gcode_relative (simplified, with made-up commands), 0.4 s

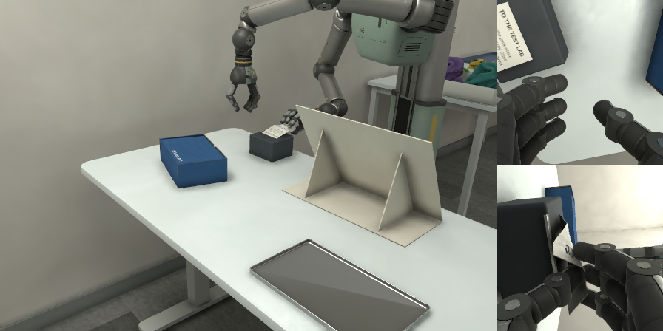R 423 -27 851, 90 43 0, 0 0 100, 0, tips 0 -6 143, 23 3 145, 0 7 147, -23 1 144. L 602 -30 928, 0 1 -100, 100 6 0, 24, tips 0 21 145, 23 -20 147, 0 -20 147, -23 -20 147. Base. Camera 1069 1487 1361, -29 -88 -38, -95 30 2

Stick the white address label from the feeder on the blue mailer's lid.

T1 G91 G1 X0.7 Y-0.7 Z4.1
T2 G91 G1 X0.0 Y0.0 Z0.0 A0.0 B0.0 C0.0 S23.2
